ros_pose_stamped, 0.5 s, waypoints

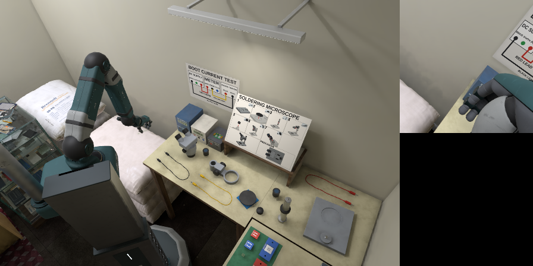R 439 -231 1071, 14 13 -98, 66 -75 0, 31, tips 15 24 124, 21 70 126, 4 70 125. Base. Camera -743 -348 2156, 68 -13 -72, -27 -96 -9
pose: {position: {x: 0.4394, y: -0.2307, z: 1.0711}, orientation: {x: -0.931, y: -0.353, z: -0.087, w: 0.035}}
gripper: {position: 0.0308}
thumb: {thumb_x: 0.0148, thumb_y: 0.0241, thumb_z: 0.1241}
index: {index_x: 0.0210, index_y: 0.0698, index_z: 0.1256}
middle: {middle_x: 0.0041, middle_y: 0.0699, middle_z: 0.1251}
base: {forward: 0.0000, left: 0.0000, turn_left: 0.000}

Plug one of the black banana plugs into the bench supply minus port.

pose: {position: {x: 0.3941, y: -0.2896, z: 1.0707}, orientation: {x: -0.956, y: -0.277, z: -0.088, w: 0.027}}
gripper: {position: 0.0313}
thumb: {thumb_x: 0.0149, thumb_y: 0.0238, thumb_z: 0.1242}
index: {index_x: 0.0210, index_y: 0.0701, index_z: 0.1256}
middle: {middle_x: 0.0041, middle_y: 0.0695, middle_z: 0.1252}
